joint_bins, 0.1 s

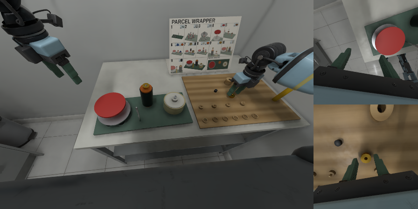R joints 108 63 -81 85 -95 87 -168, 543 -446 42, 1 0 -100, 17 -98 0, 42. L joints 133 50 -85 100 -79 104 -157, 509 274 223, 0 0 -100, -47 -88 0, 76. Torso joints 366. Base. Head -5 54. Camera 201 -6 457, 58 -5 -81, -8 -100 0

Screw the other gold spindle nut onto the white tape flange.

127 129 128 129 128 127 128 96 128 128 128 128 128 128 128 177 128 128 128 128 128 128
